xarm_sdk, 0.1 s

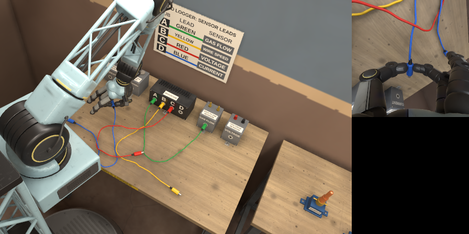R 500 225 94, -16 22 -96, -87 44 25, 9, tips 0 -18 157, 30 97 175, 0 14 159, -30 101 174. Base. Camera -102 -538 1227, 53 35 -77, 67 -73 13
arm.set_servo_cartesian([499.6, 224.7, 94.4, 165.7, 6.7, -118.5])
arm.set_gripper_position(49)
arm.move_thumb(0.0, -17.6, 156.7)
arm.move_index(30.3, 97.4, 175.0)
arm.move_middle(0.0, 14.5, 159.5)
arm.move_ring(-30.3, 101.1, 173.8)
base.move(0.0, 0.0, 0.0)

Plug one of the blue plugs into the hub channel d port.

arm.set_servo_cartesian([529.6, 184.1, 94.1, 162.5, 6.6, -127.4])
arm.set_gripper_position(0)
arm.move_thumb(0.0, -1.8, 147.1)
arm.move_index(30.3, 94.1, 176.7)
arm.move_middle(0.0, -13.5, 141.0)
arm.move_ring(-30.3, 98.6, 175.2)
base.move(-0.1, 0.0, 0.0)
